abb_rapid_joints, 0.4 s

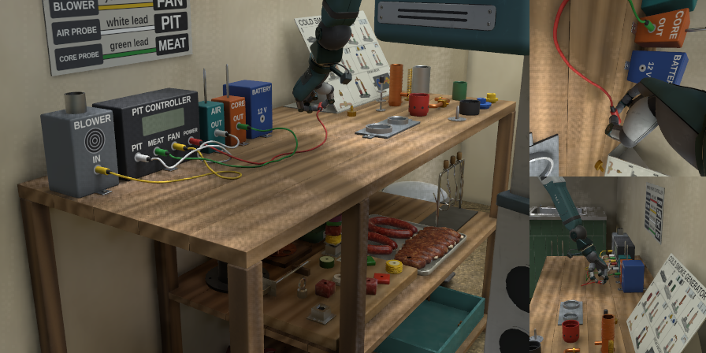R joints 14 72 78 -8 -80, 701 -196 866, 25 -67 -69, 66 64 -39, 3, tips 19 32 108, 19 55 109, 7 45 62. Torso joints 803. Base. Camera -511 832 1192, 78 -55 -30, -58 -81 -2
MoveAbsJ [14.4,72.3,78.1,-8.5,-79.7], vmax, fine, tool0;
g_MoveTo 2.5;
Set_thumb [19.5,32.2,107.8];
Set_index [18.8,54.6,109.0];
Set_middle [6.8,44.9,62.3];
Set_torso [803.3];
Set_base [0.0,0.0,0.0];

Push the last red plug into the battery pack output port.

MoveAbsJ [9.5,70.5,80.0,0.2,-103.9], vmax, fine, tool0;
g_MoveTo 0.0;
Set_thumb [17.3,42.8,100.8];
Set_index [21.5,41.1,100.0];
Set_middle [6.8,44.4,62.8];
Set_base [0.2,0.0,0.0];
